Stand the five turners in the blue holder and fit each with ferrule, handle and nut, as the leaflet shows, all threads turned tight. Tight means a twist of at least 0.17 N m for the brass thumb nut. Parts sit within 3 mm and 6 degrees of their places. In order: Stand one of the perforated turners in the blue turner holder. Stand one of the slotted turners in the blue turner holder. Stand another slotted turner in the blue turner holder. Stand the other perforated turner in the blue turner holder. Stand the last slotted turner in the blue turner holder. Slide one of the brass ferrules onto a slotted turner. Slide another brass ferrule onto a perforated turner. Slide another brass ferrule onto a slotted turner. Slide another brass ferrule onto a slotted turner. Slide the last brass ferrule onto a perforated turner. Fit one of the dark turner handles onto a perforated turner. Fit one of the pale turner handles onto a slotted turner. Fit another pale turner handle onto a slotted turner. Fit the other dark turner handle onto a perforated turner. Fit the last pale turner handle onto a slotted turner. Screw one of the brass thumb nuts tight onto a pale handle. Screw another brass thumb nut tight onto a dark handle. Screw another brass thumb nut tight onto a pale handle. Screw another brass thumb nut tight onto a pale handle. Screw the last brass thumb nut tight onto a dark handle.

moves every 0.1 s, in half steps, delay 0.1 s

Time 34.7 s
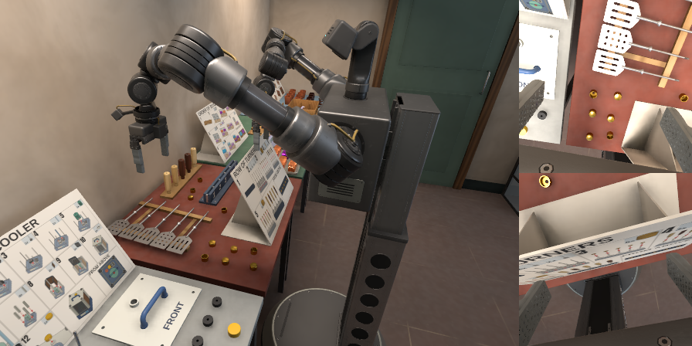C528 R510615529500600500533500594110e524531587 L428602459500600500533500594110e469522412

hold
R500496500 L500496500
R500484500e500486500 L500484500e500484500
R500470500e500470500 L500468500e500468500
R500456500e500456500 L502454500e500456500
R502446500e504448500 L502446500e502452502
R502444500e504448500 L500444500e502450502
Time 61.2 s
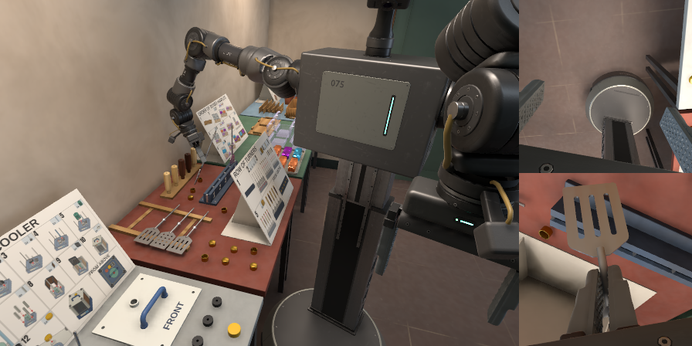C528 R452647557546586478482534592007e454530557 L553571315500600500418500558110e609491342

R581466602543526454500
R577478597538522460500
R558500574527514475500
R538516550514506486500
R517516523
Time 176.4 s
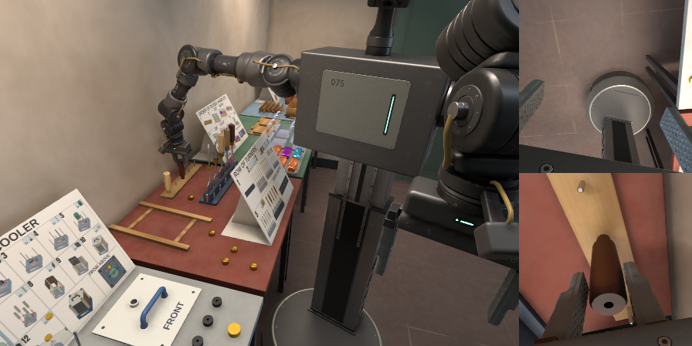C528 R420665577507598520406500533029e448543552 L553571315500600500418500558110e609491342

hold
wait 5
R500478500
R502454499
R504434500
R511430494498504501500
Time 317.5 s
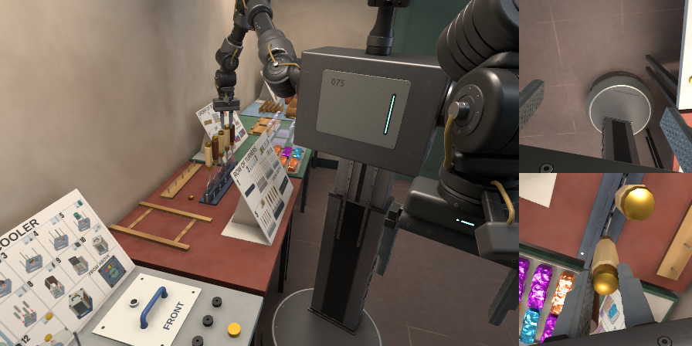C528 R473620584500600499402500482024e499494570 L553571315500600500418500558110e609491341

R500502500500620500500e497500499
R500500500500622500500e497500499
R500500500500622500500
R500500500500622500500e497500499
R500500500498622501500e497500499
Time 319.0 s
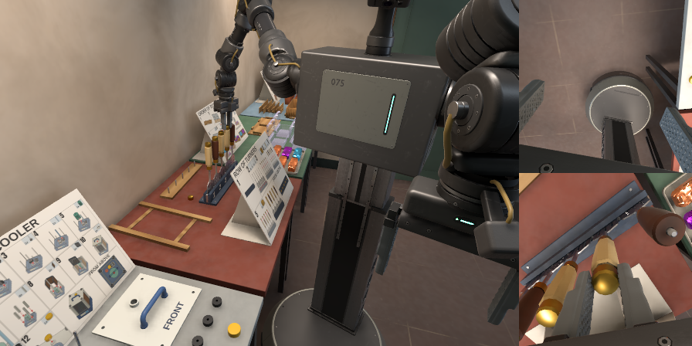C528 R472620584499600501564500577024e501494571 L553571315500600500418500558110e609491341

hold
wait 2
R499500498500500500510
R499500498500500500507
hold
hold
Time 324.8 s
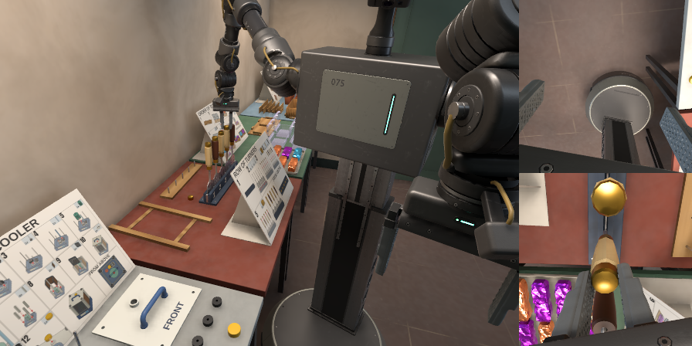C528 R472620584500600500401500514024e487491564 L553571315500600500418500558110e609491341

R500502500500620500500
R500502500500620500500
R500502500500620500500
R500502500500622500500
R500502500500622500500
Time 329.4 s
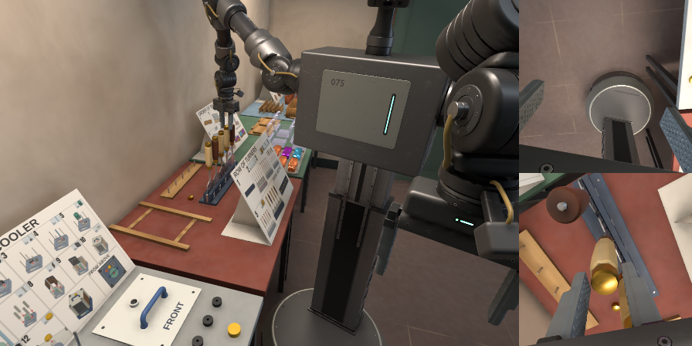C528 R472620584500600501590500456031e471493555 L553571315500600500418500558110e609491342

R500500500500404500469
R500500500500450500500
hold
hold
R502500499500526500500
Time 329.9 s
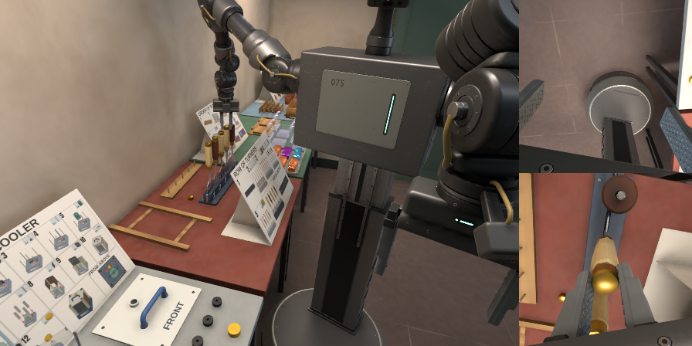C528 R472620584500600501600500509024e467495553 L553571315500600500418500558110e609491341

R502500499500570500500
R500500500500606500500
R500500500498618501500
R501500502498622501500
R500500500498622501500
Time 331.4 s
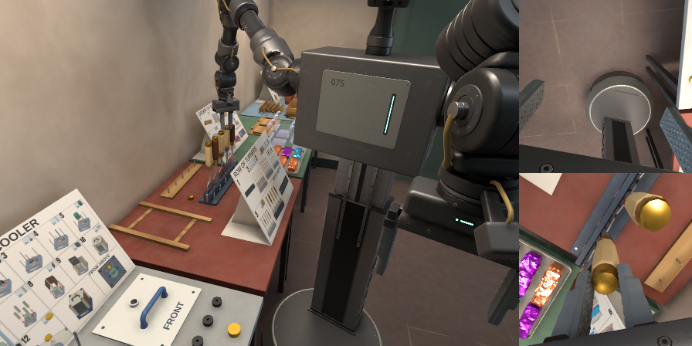C528 R472620584500600500408500462024e483492562 L553571315500600500418500558110e609491341

R500500500501622502500
R500500500501622502500
R500500500498620501500
R500500500498620501500
R500500500500620500500
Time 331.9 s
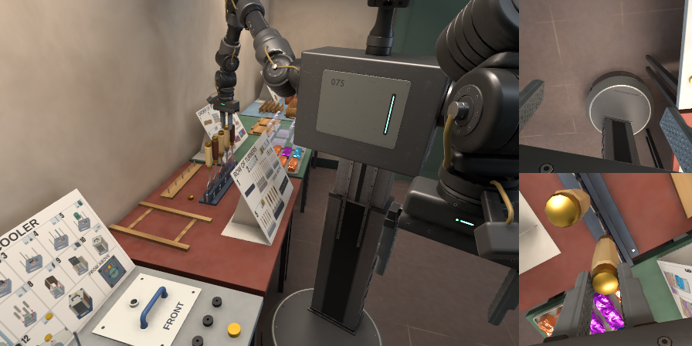C528 R473620584500600500421500562024e490492565 L553571315500600500418500558110e609491341

R500500500500622500500
R500500500500620500500
R500500500501620502500
R500500500501620502500
R500500500500622500500
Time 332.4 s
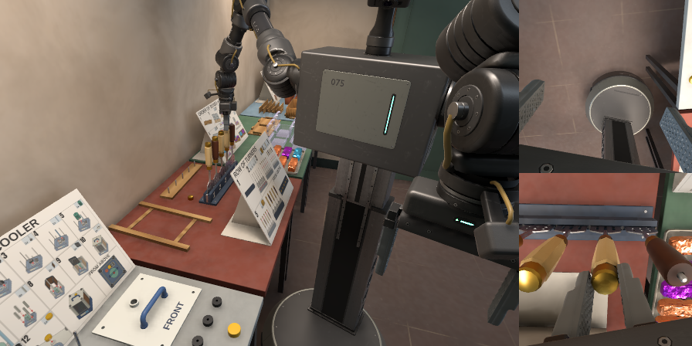C528 R472620584500600500515500599024e496493569 L553571315500600500418500558110e609491341

R500500500500598500500
R500500500500550500500
R500500500500514500500
hold
hold
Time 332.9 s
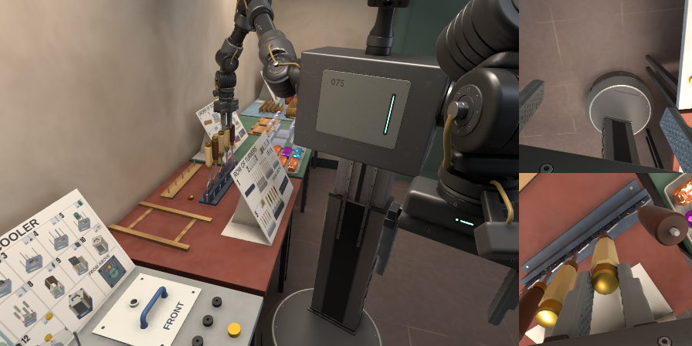C528 R472621584500600500564500577024e500495571 L553571315500600500418500558110e609491341

R500500500500500500510
R500500500500500500507
hold
hold
R500500500500492500500
R500500500500452500500
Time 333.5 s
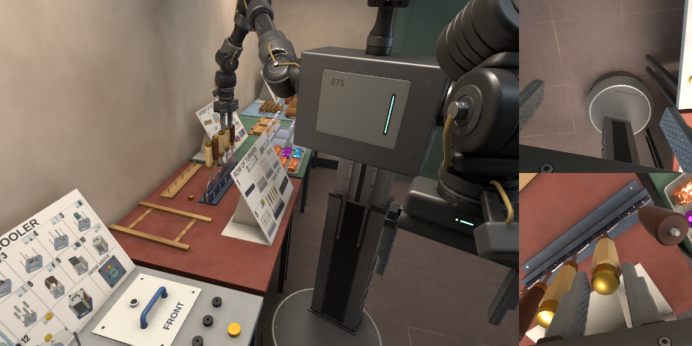C528 R472621584500600500564500577031e500495571 L553571315500600500418500558110e609491341

R500500500500410500500
R500500500500386500500
R500500500500378500500
R500500500500378500500
R500500500500380500500
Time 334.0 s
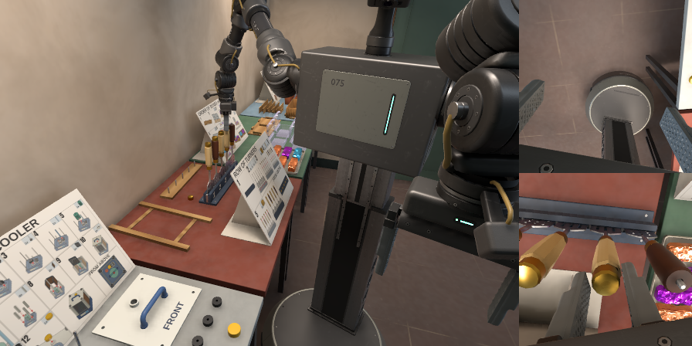C528 R472621584500600500486500599031e496493569 L553571315500600500418500558110e609491341

R502498499500380500500
R502500499500380500500
R502500499500378500500
R500500500500380500500
R500498500500378500500
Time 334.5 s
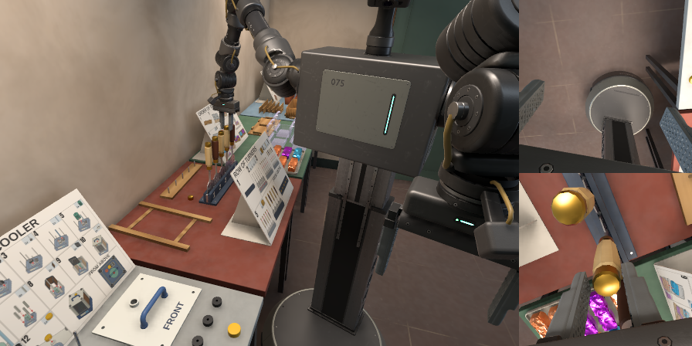C528 R472621584500600499407500537031e490492566 L553571315500600500418500558110e609491341

R500500500500378500500
R500500500501380502500
R501500502501380502500
R500500500500378500500
R500500500500380500500
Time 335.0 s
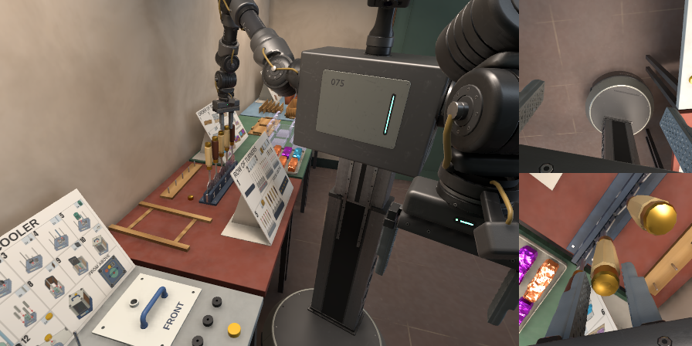C528 R473621584500600500423500437031e483492562 L553571315500600500418500558110e609491341

R500500500500380500500
R500500500500380500500
R500500500500378500500
R500498500500378500500
R502500499500380500500
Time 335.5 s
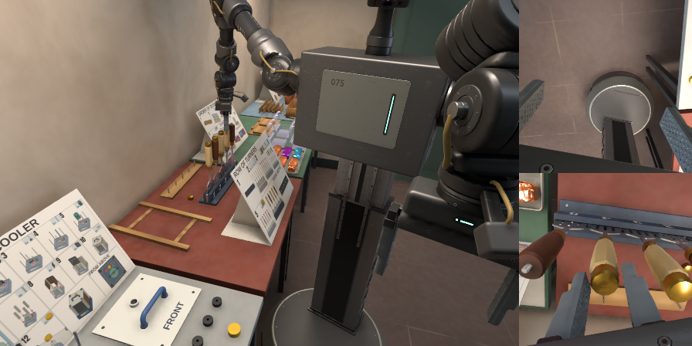C528 R472621584500600500517500401031e477492558 L553571315500600500418500558110e609491341

R502500499500380500500
R500500500500378500500
R500500500500380500500
R500500500500380500500
R502500499500386500469
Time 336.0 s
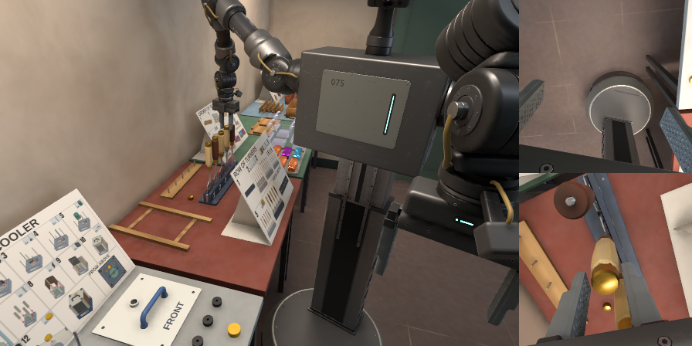C528 R472621584500600500594500466031e470494555 L553571315500600500418500558110e609491341

R501500502500426500500
hold
R500500500
R500500500500508500500
R500500500500546500500
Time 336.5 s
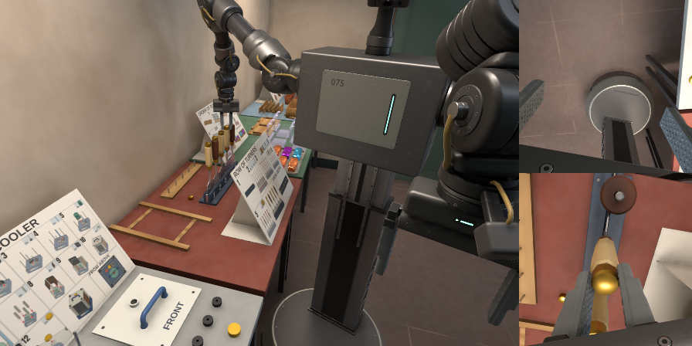C528 R472621584500600500600500509024e467495553 L553571315500600500418500558110e609491341

R500500500500590500500
R500500500500616500500
R500500500500620500500
R502500499500622500500
R502500499500620500500
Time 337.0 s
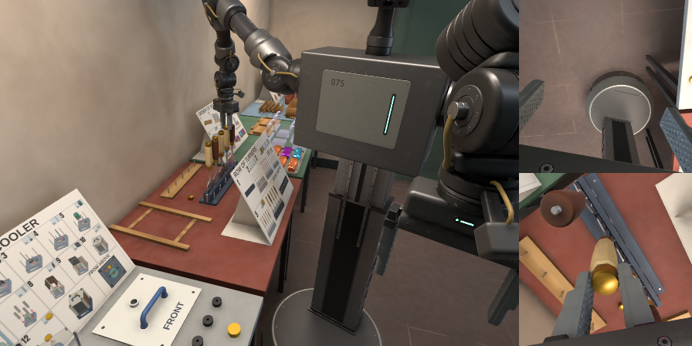C528 R472621584501600500574500433024e471494555 L553571315500600500418500558110e609491341

R500500500500622500500
R500500500500620500500
R500500500500620500500
R500500500501620502500
R500500500501622502500
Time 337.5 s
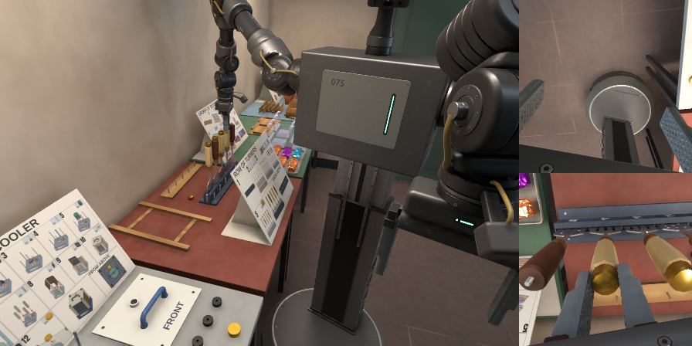C528 R472621584501600500478500403024e477492558 L553571315500600500418500558110e609491341

R500500500501622502500
R500500500500622500500
R500500500500622500500
R500500500500620500500
R500500500500620500500
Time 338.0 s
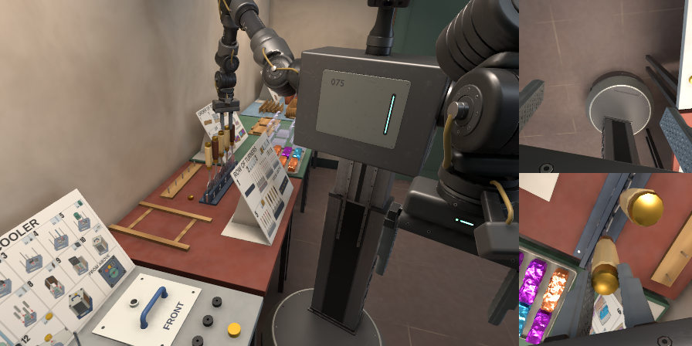C528 R472621584500600500404500472024e483492562 L553571315500600500418500558110e609491341

R500500500500620500500
R500500500501620502500
R500500500501622502500
R500500500500620500500
R500500500500620500500
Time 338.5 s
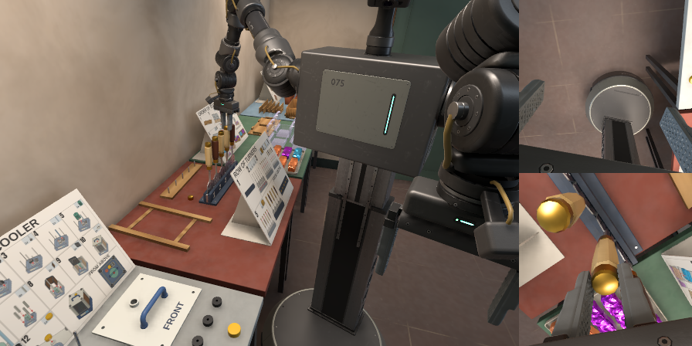C528 R473621584500600500429500570024e490492566 L553571315500600500418500558110e609491341

R500500500501620502500
R500500500501620502500
R500500500501622502500
R500500500500620500500
R500500500500612500500
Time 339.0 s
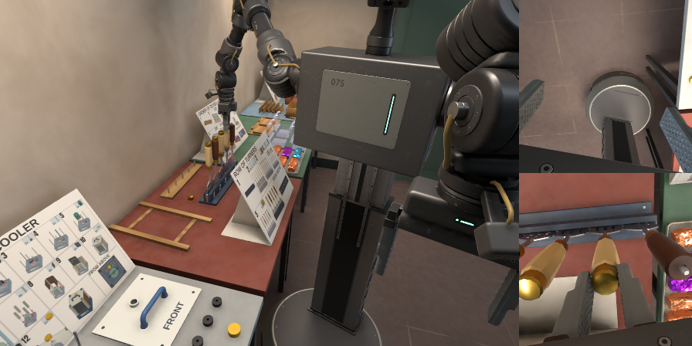C528 R473621584500600500526500597024e497494569 L553571315500600500418500558110e609491341

R500500500500574500500
R500500500500530500500
hold
hold
R500500500500500500510
R500500500500500500507
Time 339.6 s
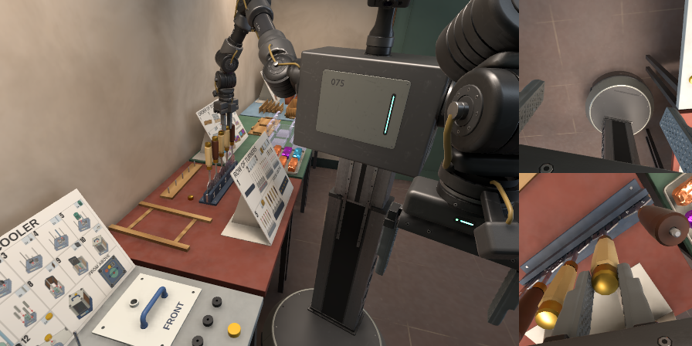C528 R472621584500600500564500577024e500495571 L553571315500600500418500558110e609491341

hold
hold
R500500500500492500500
R500500500500452500500
R500500500500408500500
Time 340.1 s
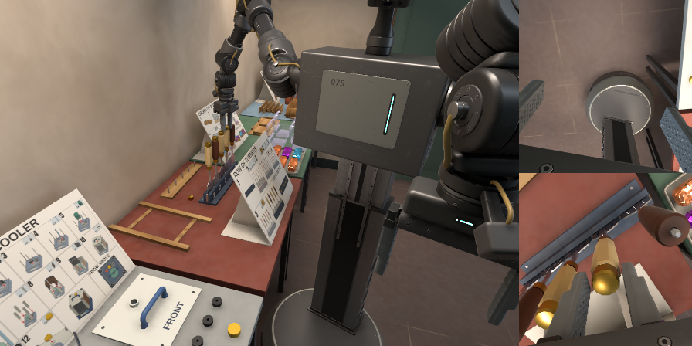C528 R472621584500600500563500578031e500495571 L553571315500600500418500558110e609491341

R500500500500384500500
R500500500500378500500
R500500500500376500500
R500500500500376500500
R502500499500380500500
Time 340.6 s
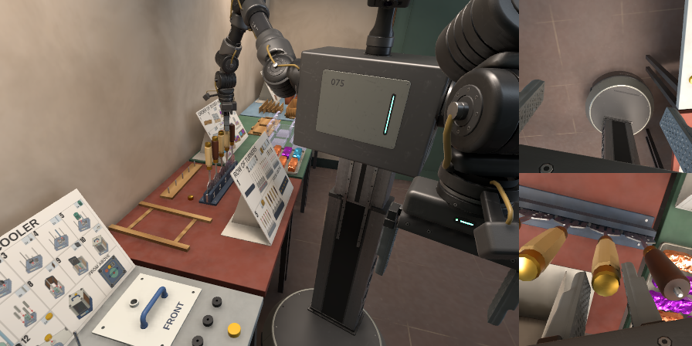C528 R472621584500600500474500596031e494493568 L553571315500600500418500558110e609491341

R502500499500378500500
R500498500500378500500
R500498500500378500500
R500500500500380500500
R502500499500378500500
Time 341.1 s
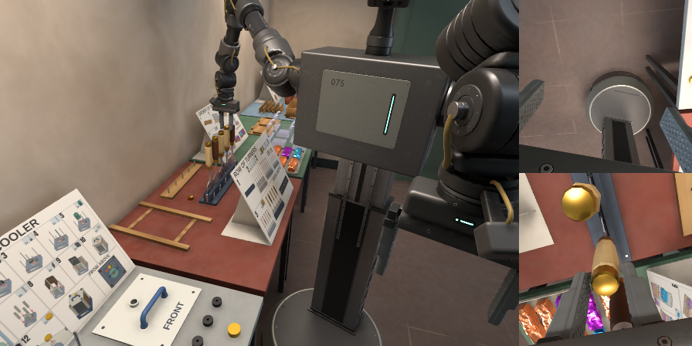C528 R472621584500600500403500524031e488492565 L553571315500600500418500558110e609491341

R500500500500378500500
R500500500500376500500
R500500500500378500500
R500500500500376500500
R500500500500378500500
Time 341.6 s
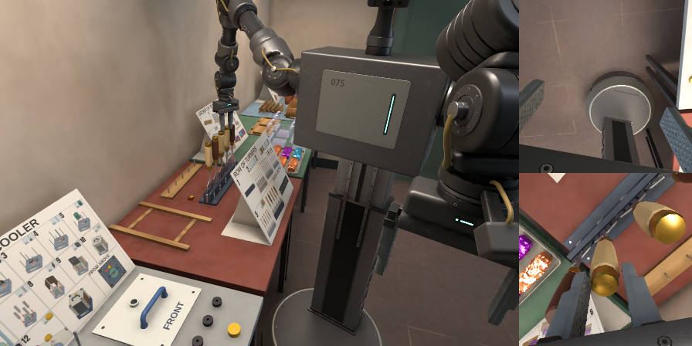C528 R472621584500600500433500426031e481492561 L553571315500600500418500558110e609491342

R500500500500378500500
R503500501500378500500
R502500499500378500500
R500498500500378500500
R500500500500386500469
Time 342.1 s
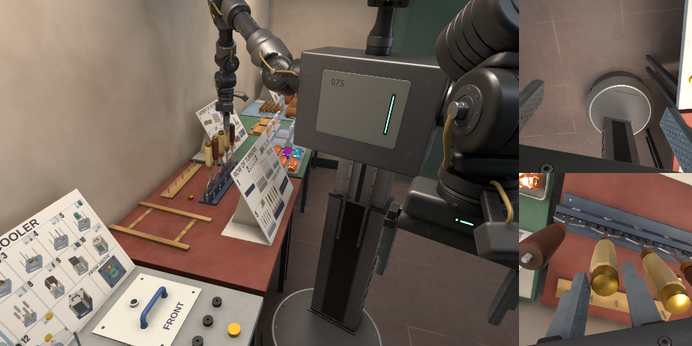C528 R473621584501600500533500406031e474493557 L553571315500600500418500558110e609491341

R500500500500426500500
R500500500500468500500
hold
R500500500498508501500
R500500500498548501500
